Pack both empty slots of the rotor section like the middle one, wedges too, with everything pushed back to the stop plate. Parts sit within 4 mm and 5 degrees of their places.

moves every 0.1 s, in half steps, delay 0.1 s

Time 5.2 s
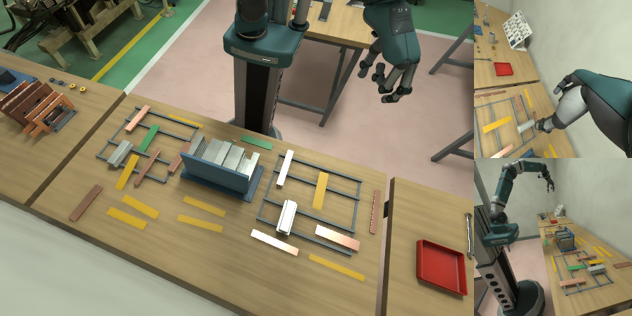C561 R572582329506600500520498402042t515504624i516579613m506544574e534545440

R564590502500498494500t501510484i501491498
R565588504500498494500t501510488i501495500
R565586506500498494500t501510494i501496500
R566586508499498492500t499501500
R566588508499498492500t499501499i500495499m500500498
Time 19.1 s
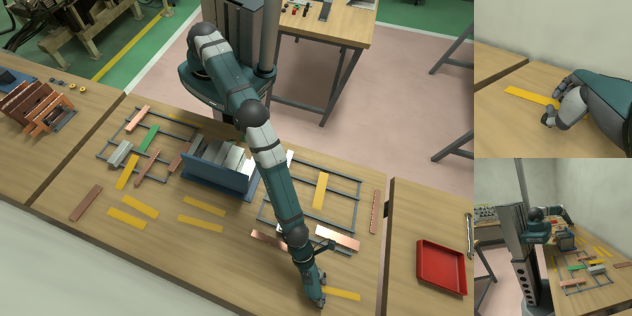C561 R572713245558580485476500403009t518530606i518563608m506544575e515625349

Rt499503500i500495500
Rt499500500i500499500
Rt500502499i501497498m500500498
Rt500504498i501495497m500500497
Rm500500497
R501502502t500505498i501494497m500500497
R500486500m500500497
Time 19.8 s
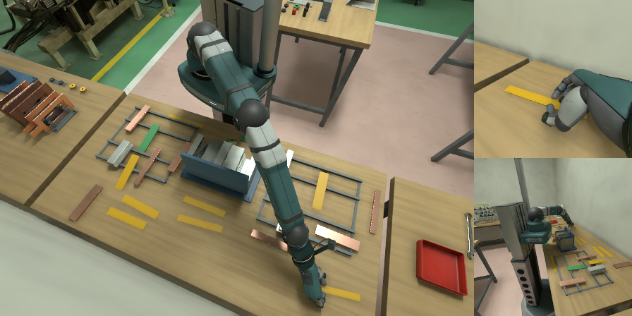C561 R572713245558580485476500403007t518531607i518561608m506544572e515625349

R499466503
R491436505t500504498m500500497
R477420514500502500500t500502498i500496498m500500497
R455424530500504500500m500500497
R433438545500506500500
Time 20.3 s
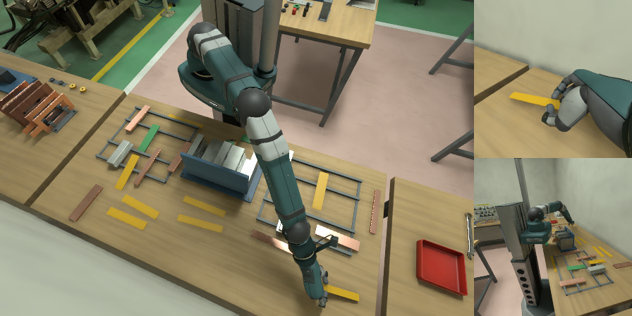C561 R570703246558580485475499403007t518531607i518561608m506544568e514611349

R423446555500508500500t500503498i501495498m500501499
R422450557500508500500t499504498m500501498
R425452559500508500500i501494498
R423450561500508500500t499505497i501493497m500500498
R426450562500508500500
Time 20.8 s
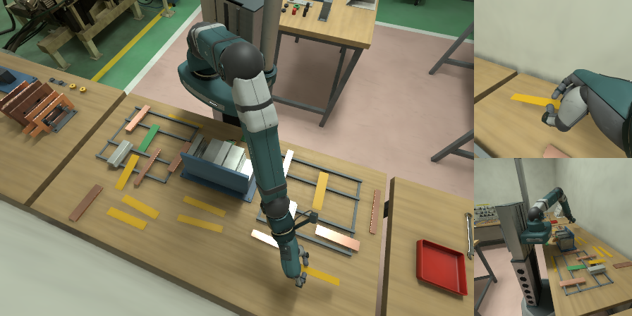C561 R551688259557580480469499405007t518531607i518561608m506545565e507583353

R428450564500508500500m500500499
R431450565500508500500
R431450565500508500500
R432450569500508500500
R435450570500508500500
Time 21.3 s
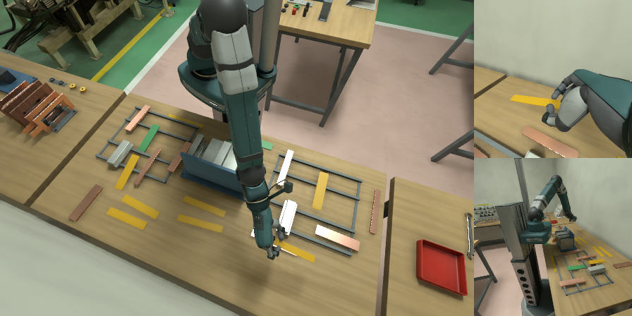C561 R533675276556579475462498407007t518531607i518561609m506545563e498563364

R437450571500508500500
R440450568500508500500
R450458559500506500500
R463468546500504500500
R478482528500502500500
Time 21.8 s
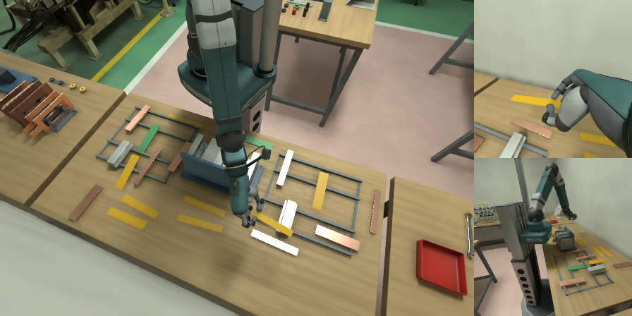C561 R518663293554579470456497410007t518531607i518561609m506545563e490548379

hold
Rt500504497i501494497
Rt500502498i501496498
R500500500500500500500m500500502
Rm500500503 B499500494
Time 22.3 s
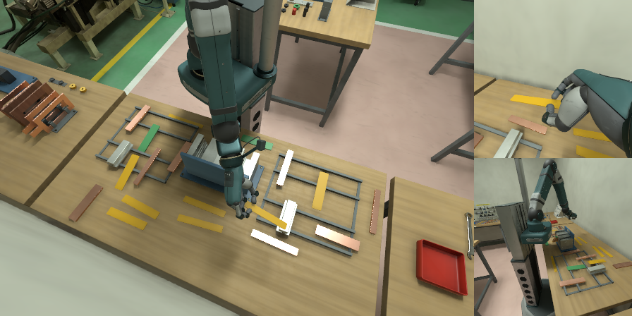C561 R515661296554579470455497411007t518531607i518561609m506545563e488546382

B498500484
Rm500499502 B496500471
R497498499 B494500460
B492500448
R498500501 B491500439
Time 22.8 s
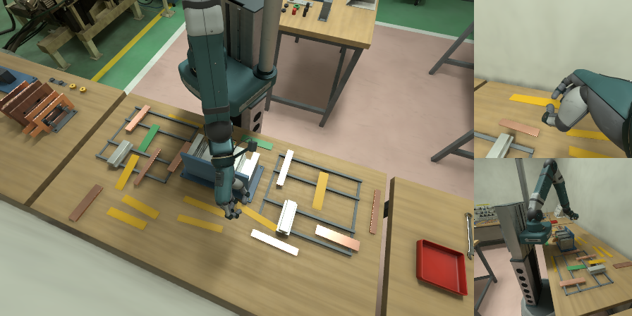C561 R506661296551579466449497414007t518531607i518561609m506544567e486546383

B490501431
R498500501 B489501425
B488501421
B487501418
R498500501 B487501416
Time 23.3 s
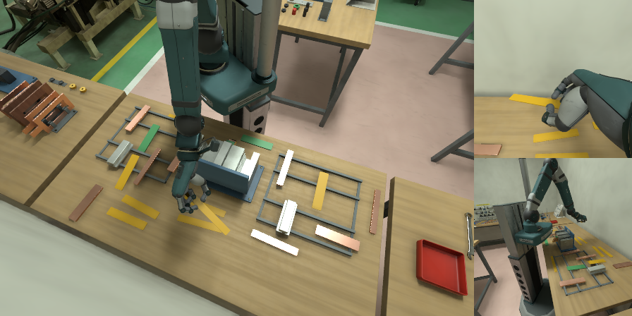C561 R474661300541579454429496430007t518531607i518561609m506544567e476546390

B488501417
B488501420
B489501425
R501498502500500500500 B489501431
B491501439
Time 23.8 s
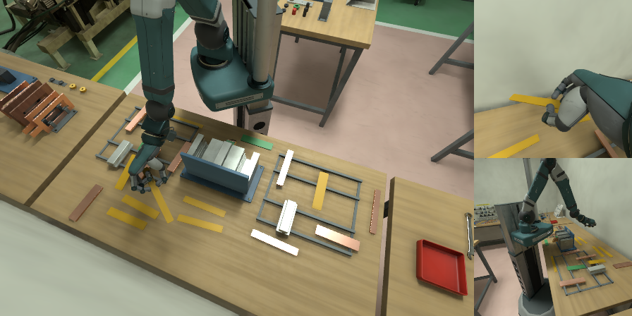C561 R440661314527579444412496453007t518531607i518561609m506544567e468546399

R500500500 B492500450
B494500460
R501500497 B495500471
B498500482
B498500493
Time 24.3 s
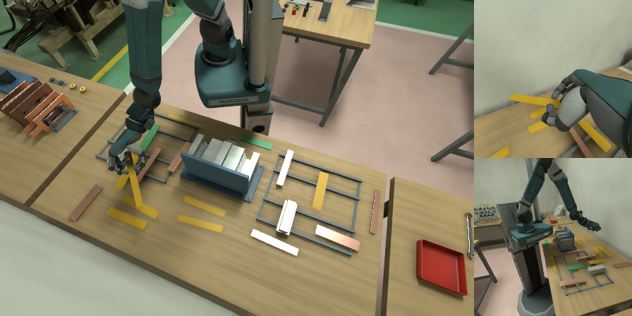C561 R423661327517579441405496468007t518531607i518561609m506544567e464546406

R500500500 B495500498
R502500499 B489500497
B483500494
B476500491
B469500488
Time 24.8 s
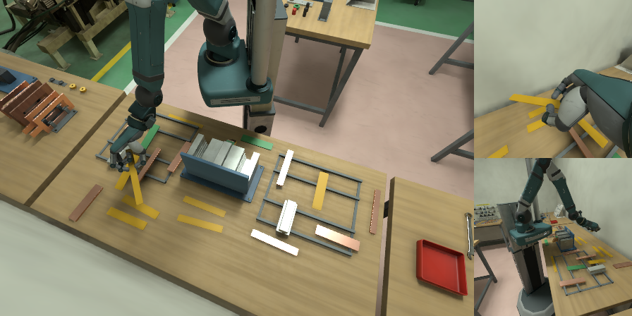C561 R424661329516579440405497470007t518531607i518561609m506544567e468546407

B462501485
B456501483
B451501482
B446501481
R501500502 B441501478
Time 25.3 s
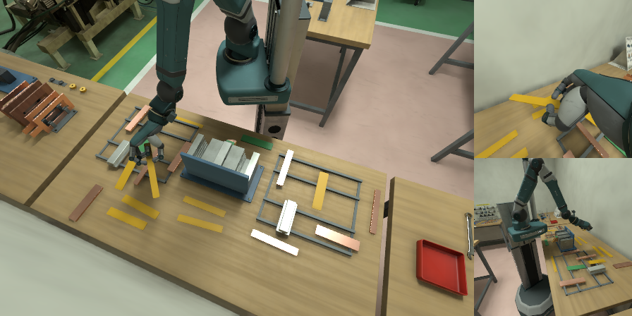C561 R438661334513579440403497475007t518531607i518561609m506544567e486546410

B437502476
B434502474
B430502474
B427502474
R502498499 B425502473
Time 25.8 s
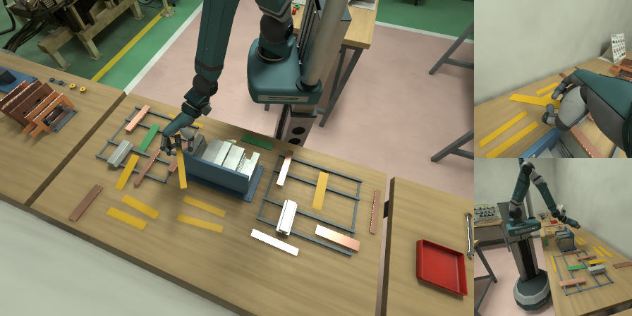C561 R461661342507579439401497484007t518531607i518561609m506544567e515546414

B424502472
B423502472
B423502471
B423502471
B423502471
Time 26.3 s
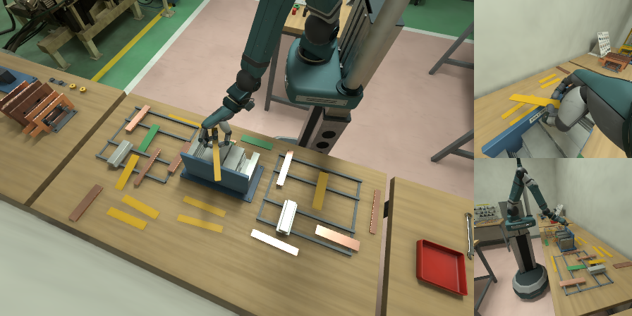C561 R490661348501579438400496494007t518531607i518561609m506544567e551546414

B425502472
B427502473
B430502474
B433502476
B437502477
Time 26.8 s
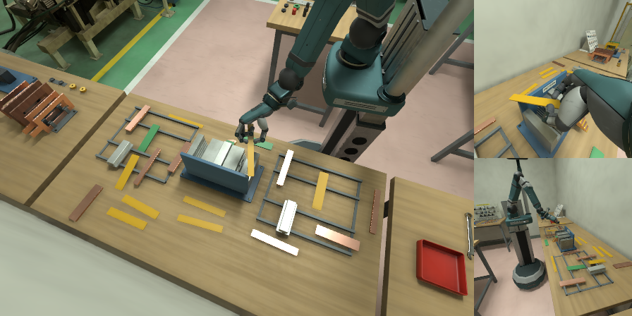C561 R519661351494579439400496504007t518531607i518561609m506544567e586546410

B442501479
B447501481
B451501482
R502500499 B457501483
B463501487
